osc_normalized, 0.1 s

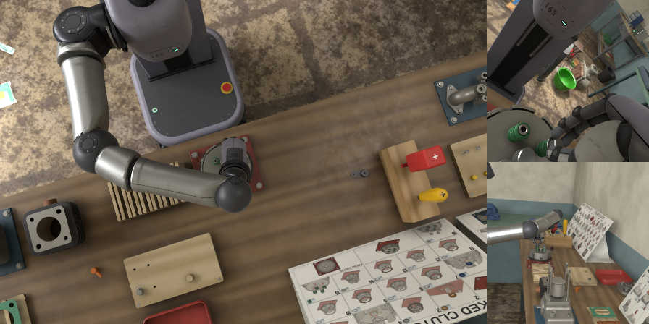R 417 73 119, 0 0 -100, -95 32 0, 7, tips 13 29 104, 20 47 105, 6 49 105, -8 34 55. Base. Camera 548 61 1122, -11 3 -99, 31 95 0

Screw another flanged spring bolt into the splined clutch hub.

[0.000, 0.000, 0.000, 0.000, 0.000, 0.000, 1.00, 0.000, 0.015, -0.007, -0.003, -0.007, -0.009, 0.000, -0.005, -0.006, 0.000, 0.000, -0.008, 0.000, 0.000, 0.000]
